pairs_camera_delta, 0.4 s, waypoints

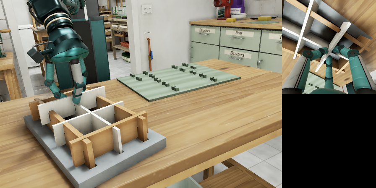R -165 5 571, 6 93 36, -63 -25 73, 17, tips 0 -12 153, 17 10 153, -17 10 153. Base. Camera 289, -6 -93 -36

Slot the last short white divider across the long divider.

position x=+0 y=+0 z=+0 rotation rx=+0.2 ry=-0.2 rz=+0.4 grip=+6 thumb thumb_x=+0 thumb_y=-2 thumb_z=+0 index index_x=+2 index_y=+1 index_z=+0 middle middle_x=-2 middle_y=+1 middle_z=+0 | base forward=+0 left=+0 turn_left=+0.0
